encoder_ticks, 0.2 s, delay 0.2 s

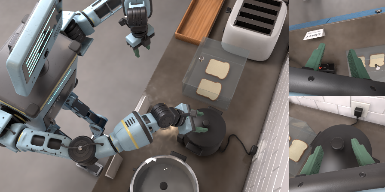R joints 110 -6 -85 49 -116 48 28, 712 129 230, 63 42 -65, 56 -83 1, 60. L joints 127 64 -75 120 -67 111 -142, 372 300 327, 0 -1 -100, 40 92 -1, 49. Torso joints 451. Camera 781 -331 1367, -26 37 -89, 90 42 -9
3299,1984,1082,2604,732,2594,2369,60,3495,2772,1199,3414,1283,3309,433,49,451

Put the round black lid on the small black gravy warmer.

3348,2137,1088,2906,697,2699,2521,60,3495,2772,1199,3413,1282,3309,433,49,451
